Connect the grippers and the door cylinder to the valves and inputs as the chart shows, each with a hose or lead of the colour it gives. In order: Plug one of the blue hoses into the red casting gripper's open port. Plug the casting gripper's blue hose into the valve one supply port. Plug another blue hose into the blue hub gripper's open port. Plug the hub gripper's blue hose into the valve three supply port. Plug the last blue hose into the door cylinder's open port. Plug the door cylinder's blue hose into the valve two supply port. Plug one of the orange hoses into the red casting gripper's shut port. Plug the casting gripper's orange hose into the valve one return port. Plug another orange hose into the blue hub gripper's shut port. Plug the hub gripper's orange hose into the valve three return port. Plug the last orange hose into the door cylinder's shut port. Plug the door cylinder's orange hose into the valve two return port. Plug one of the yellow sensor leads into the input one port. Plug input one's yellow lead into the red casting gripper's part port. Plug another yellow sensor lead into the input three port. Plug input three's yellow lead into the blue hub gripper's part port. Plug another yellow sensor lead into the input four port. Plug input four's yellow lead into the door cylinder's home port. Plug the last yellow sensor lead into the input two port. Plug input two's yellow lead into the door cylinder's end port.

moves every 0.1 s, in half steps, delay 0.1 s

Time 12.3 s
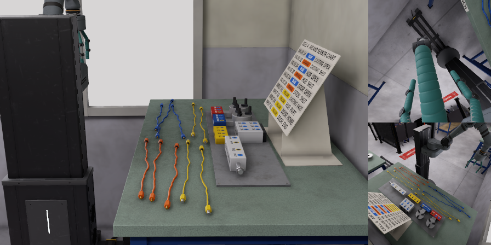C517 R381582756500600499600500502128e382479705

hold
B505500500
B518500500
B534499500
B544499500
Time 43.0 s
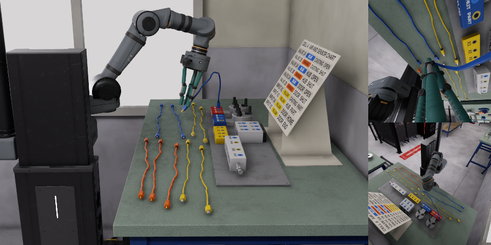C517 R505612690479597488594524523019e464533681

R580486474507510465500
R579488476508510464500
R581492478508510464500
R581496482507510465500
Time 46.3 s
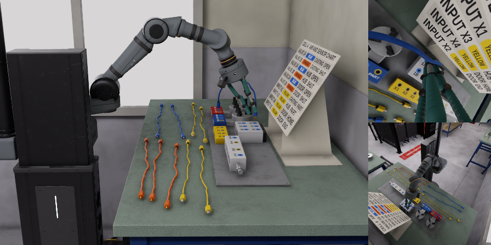C517 R565618680545590500590455500019e474540674

R499520498500500497500
R499518498
R500516500
R500516500
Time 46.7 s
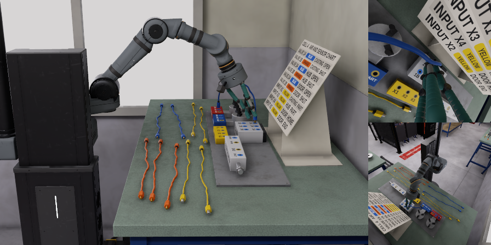C517 R564622680546589500589454500019e474540675

R500510500
hold
hold
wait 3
R500518500
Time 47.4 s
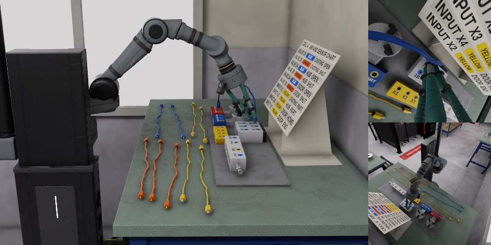C517 R564623680547589500589453500019e474540675

R500530500
R500532500
R497532500
R497532500
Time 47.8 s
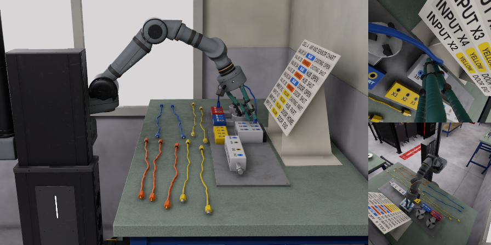C517 R565624680548587501587452500019e474540675

R498526501
hold
R498524501
R500514500
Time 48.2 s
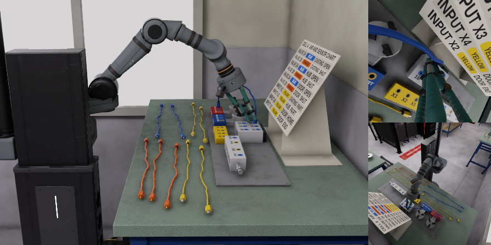C517 R564625680549587501587451500019e474540675

R500504500
R500500500
R500498500
hold
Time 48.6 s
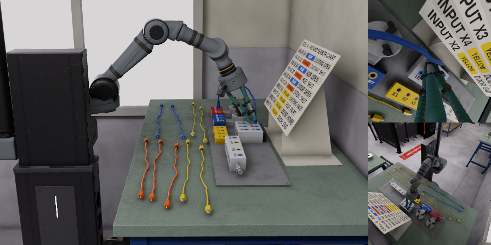C517 R564625680546589500589454500019e474541675

hold
R500496500
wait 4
R500500500
R500500500500500500510
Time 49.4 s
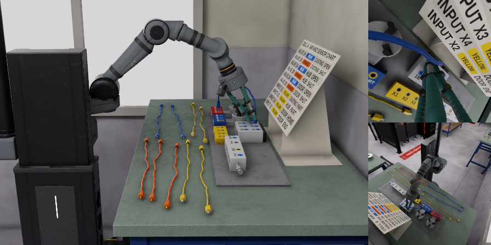C517 R565625680546589500589454500019e475541675

hold
hold
hold
hold
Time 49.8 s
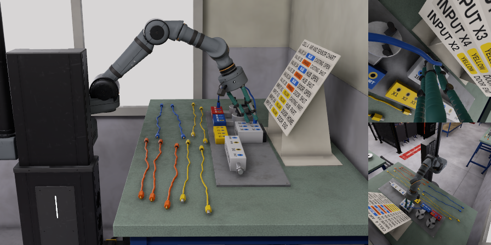C517 R565625680546589500589454500029e475541675

hold
hold
R500502500
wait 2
R478490501
R456480500
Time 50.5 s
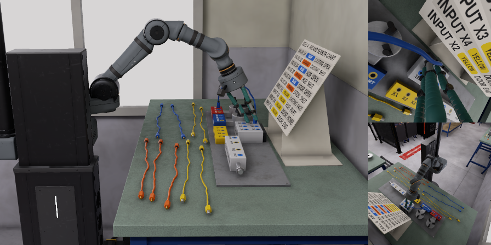C517 R564625680545589500589455500029e475541675

R436468500495494504500
R429468498488488511500
R442476498482484516500
R457484499478480521523
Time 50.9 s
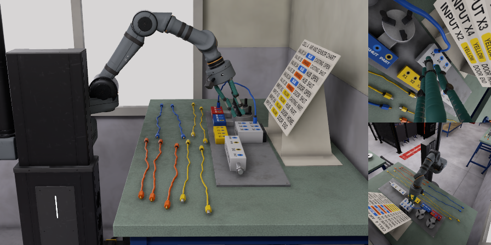C517 R549618680541591497591460510029e463533676

R466488500477480522500
R469490498477478522500
R467490499478478521500
R467490499478478521500
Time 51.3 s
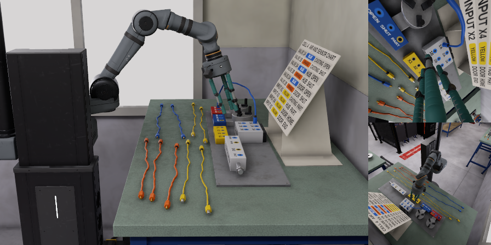C517 R542616680529595488593476529044e464533678

R469490498478478521500
R468490501477478519500
R468492501477478519500
R467492502477480522500
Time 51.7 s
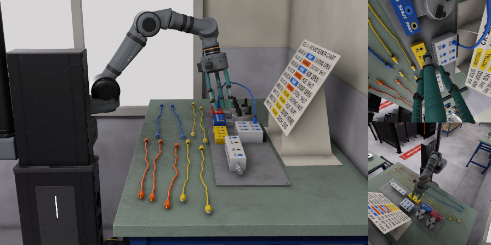C517 R534613680516595475587498549052e466535682

R468494501477480522500
R468496501477478519500
R467496502477478519500
R464498502478478521500
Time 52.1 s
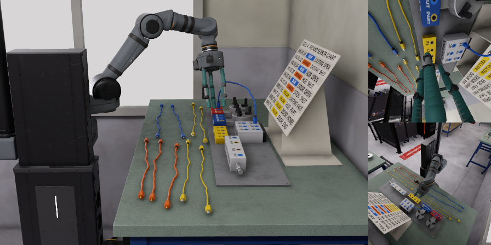C517 R527612680507592460577520561052e467537688

R467500502478478521500
R468502501477480519500
R467504502477480519500
R465506503478478521500
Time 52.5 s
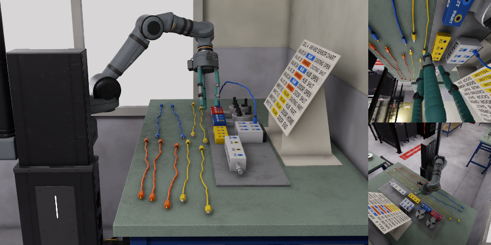C517 R521612680502585448563539567052e467539692

R468508504478478521500
R470512502477480519500
R471516504477480519500
R471520501477478519500
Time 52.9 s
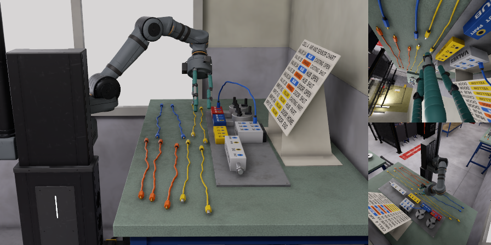C517 R513614681499574433542561567052e466542701

R474522502478478521500
R475522503478478521500
R475526503477478519500
R476528505479478518500
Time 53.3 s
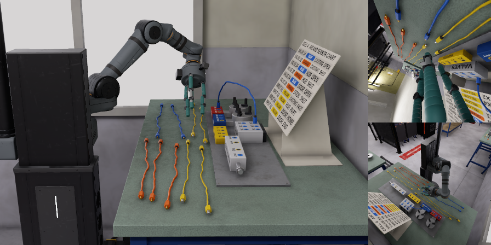C517 R507619681501562421519577561052e465546708

R478528504479480518500
R478532504480480520500
R477540502483482517500
R472548503485486513500
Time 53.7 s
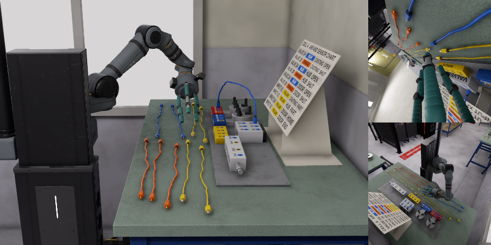C517 R502627682506549413499587549052e464552716

R477544502492492509500
R484534502
R490520500
R497506500502500499500
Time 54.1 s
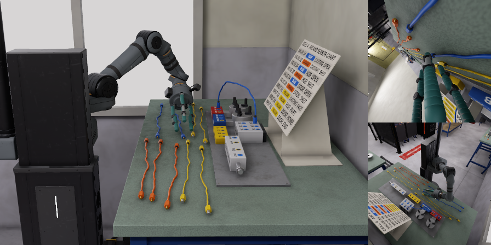C517 R498634682508546411494589545052e464556720

hold
hold
R500500500
hold
hold
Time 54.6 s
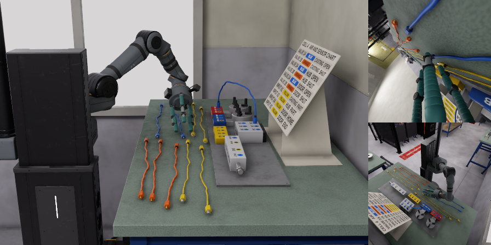C517 R498634682508546412494589546052e464556720

R504506495500496500476
R505514489500492500500
R500520483
R496522481
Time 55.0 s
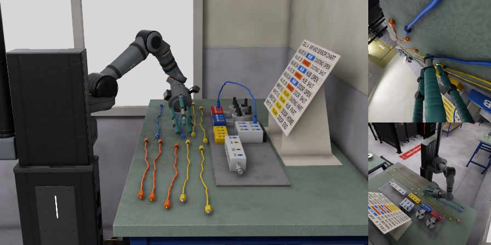C517 R498637680511546412493589546036e464556720

R494518482
R495514486
R497508492
R498508491500500503500
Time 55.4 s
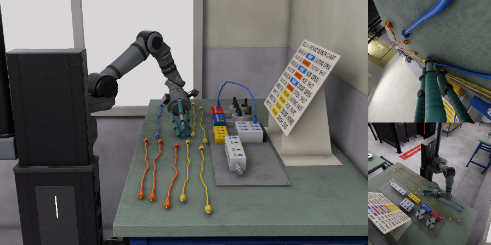C517 R498639678512546412494589546028e465556720

hold
hold
R498508491501500502500
hold
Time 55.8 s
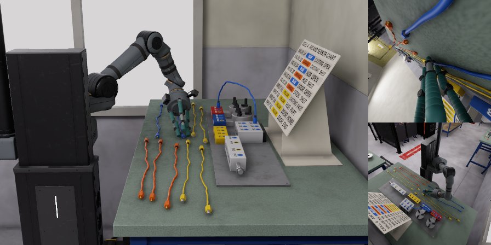C517 R498639678512546412493589545028e465556720

hold
R499508496
R499506498500500503472
hold
R499508498
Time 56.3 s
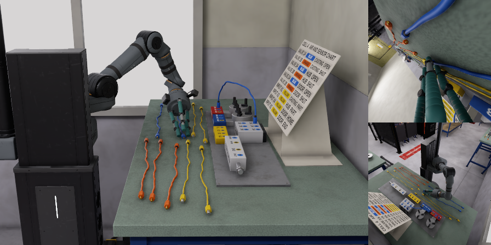C517 R497639678512546412492589545025e465556720

hold
R503506498500500500500
hold
hold
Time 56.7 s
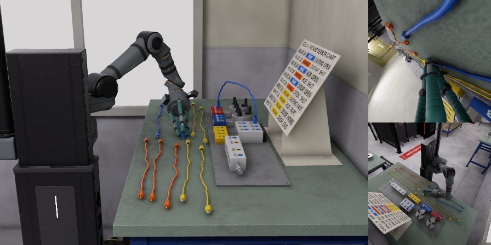C517 R497639678512545412492589545019e465557720

hold
hold
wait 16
R504484502
R506460508502500499500
